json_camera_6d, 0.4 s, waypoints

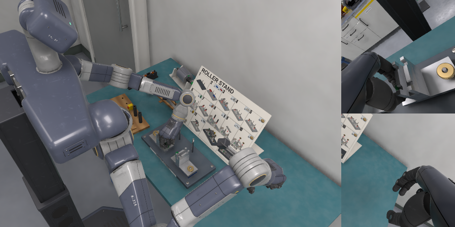R 251 205 867, 0 70 72, 79 -43 43, 37, tips 15 21 124, 24 73 125, 6 73 125, -10 41 66, -22 39 60. L -16 134 1368, 1 73 69, 68 -51 53, 8, tips 15 -33 124, 24 -55 126, 6 -57 126, -10 -43 56, -22 -42 51. Base. Camera 1130, 0 -70 -71
{"right": {"position": [0.251, 0.205, 0.867], "rotation": [-0.608, -0.570, 0.553, 0.794, -0.434, 0.426], "gripper": 0.037, "thumb": [0.015, 0.021, 0.124], "index": [0.024, 0.073, 0.125], "middle": [0.006, 0.073, 0.125], "ring": [-0.010, 0.041, 0.066], "little": [-0.022, 0.039, 0.060]}, "left": {"position": [-0.016, 0.134, 1.368], "rotation": [-0.731, -0.462, 0.502, 0.682, -0.506, 0.528], "gripper": 0.008, "thumb": [0.015, -0.033, 0.124], "index": [0.024, -0.055, 0.126], "middle": [0.006, -0.057, 0.126], "ring": [-0.010, -0.043, 0.056], "little": [-0.022, -0.042, 0.051]}, "base": [0.000, 0.000, 0.000]}

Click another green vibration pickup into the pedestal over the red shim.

{"right": {"position": [0.251, 0.205, 0.866], "rotation": [-0.608, -0.570, 0.553, 0.794, -0.434, 0.425], "gripper": 0.037, "thumb": [0.015, 0.021, 0.124], "index": [0.024, 0.073, 0.125], "middle": [0.007, 0.072, 0.125], "ring": [-0.010, 0.041, 0.066], "little": [-0.021, 0.039, 0.060]}, "left": {"position": [-0.016, 0.131, 1.365], "rotation": [-0.731, -0.461, 0.503, 0.682, -0.506, 0.528], "gripper": 0.014, "thumb": [0.015, -0.030, 0.124], "index": [0.024, -0.059, 0.126], "middle": [0.006, -0.061, 0.126], "ring": [-0.010, -0.042, 0.056], "little": [-0.021, -0.041, 0.051]}, "base": [0.000, 0.000, 0.000]}
